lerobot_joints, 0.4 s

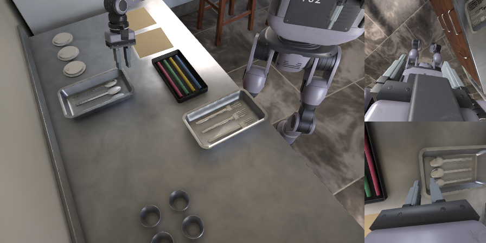R joints 77 84 -73 66 -82 74 -71, 440 -643 91, 37 6 -93, 73 -63 25, 26. L joints 120 19 -78 104 -56 103 -88, 305 53 288, 0 0 -100, 0 -100 0, 94. Torso joints 353. Camera 1050 -196 764, -52 -20 -83, -30 95 -4
{"right_j1.pos": 77.0, "right_j2.pos": 84.5, "right_j3.pos": -72.7, "right_j4.pos": 66.0, "right_j5.pos": -82.2, "right_j6.pos": 74.4, "right_j7.pos": -71.3, "right_grip.pos": 28, "left_j1.pos": 120.3, "left_j2.pos": 19.5, "left_j3.pos": -77.8, "left_j4.pos": 103.9, "left_j5.pos": -55.9, "left_j6.pos": 102.9, "left_j7.pos": -88.5, "left_grip.pos": 100, "t1.pos": 353.0}

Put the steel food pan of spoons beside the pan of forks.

{"right_j1.pos": 76.5, "right_j2.pos": 81.3, "right_j3.pos": -81.6, "right_j4.pos": 63.9, "right_j5.pos": -78.9, "right_j6.pos": 65.4, "right_j7.pos": -71.2, "right_grip.pos": 28, "left_j1.pos": 120.3, "left_j2.pos": 19.5, "left_j3.pos": -77.8, "left_j4.pos": 104.0, "left_j5.pos": -56.0, "left_j6.pos": 102.8, "left_j7.pos": -88.4, "left_grip.pos": 100, "t1.pos": 353.9}
